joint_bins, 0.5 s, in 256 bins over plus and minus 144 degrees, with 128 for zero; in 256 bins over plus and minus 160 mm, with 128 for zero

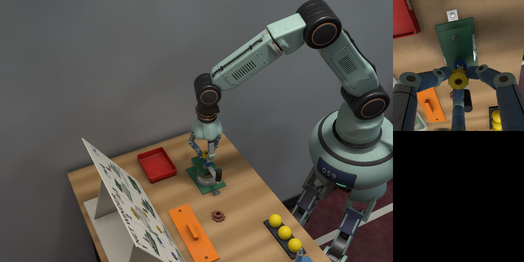R joints 38 24 96 9 52 -160, 388 -311 124, 1 1 -100, -44 90 1, 24, tips 0 -20 146, 17 10 146, -17 10 146. Torso joints 221. Base. Camera 1207 342 1118, -58 -49 -65, -65 76 0

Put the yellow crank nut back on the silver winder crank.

128 128 128 128 128 126 17 128 128 128 128 128 128 128 128 128 128 128 128 128
